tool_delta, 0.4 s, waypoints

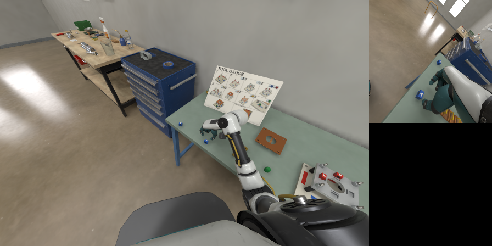R 132 582 412, 0 100 0, -84 0 54, 26, tips 15 18 124, 15 75 126, 7 44 74, -10 41 66, -22 39 60. Base. Head -12 48. Camera 1503, 0 75 66, 100 0 0

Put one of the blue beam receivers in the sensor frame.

R499499504500500500501t500500500m500500500r500500500l501501500 B500500501
